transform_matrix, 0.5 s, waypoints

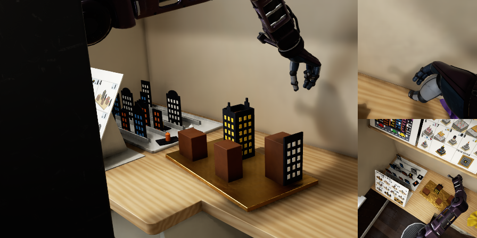R 182 -765 203, 9 -1 -100, -6 -100 0, 22, tips 13 22 105, 20 57 106, 5 57 105, -9 33 55, -18 33 50. Base. Camera -659 -6 486, 87 -39 -31, -44 -90 -8
matrix: 0.994 -0.059 0.090 0.182 -0.059 -0.998 -0.006 -0.765 0.091 0.001 -0.996 0.203; gripper: 0.022; thumb: 0.013 0.022 0.105; index: 0.020 0.057 0.106; middle: 0.005 0.057 0.105; ring: -0.009 0.033 0.055; little: -0.018 0.033 0.050
base: 0.000 0.000 0.000

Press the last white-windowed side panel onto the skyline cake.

matrix: 0.994 -0.059 0.087 0.187 -0.059 -0.998 -0.005 -0.765 0.087 0.000 -0.996 0.202
base: 0.102 0.020 0.064
